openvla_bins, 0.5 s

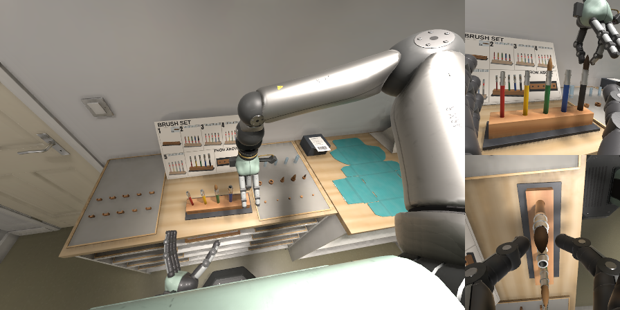R 47 98 585, 0 69 73, 14 72 -68, 26, tips 0 -23 145, 23 98 133, 0 21 147, -23 102 130. L -124 268 482, 19 -90 39, 98 15 -14, 126, tips 0 76 145, 23 -74 147, 0 -74 147, -23 -74 147. Base. Head -8 48. Camera 701, 0 -67 -74

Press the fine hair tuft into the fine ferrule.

154 97 116 133 127 127 53 128 128 128 128 130 126 128 128 128 128 128 128 128 128 128 128 128 128 255 128 128 128 128 128 128 128 128 128 128 128 128 128 128 128 128 128
